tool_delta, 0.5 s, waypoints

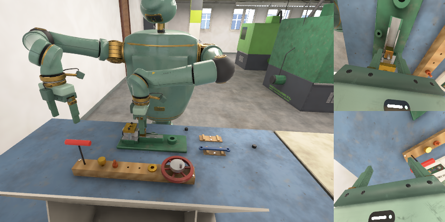R -357 293 507, 0 100 0, 92 0 -40, 98. L -95 392 587, 0 100 0, -7 0 -100, 38. Base. Camera 473, 1 46 89, 100 -2 0

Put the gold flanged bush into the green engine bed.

R500500500 L518552465500500500506 B500500500
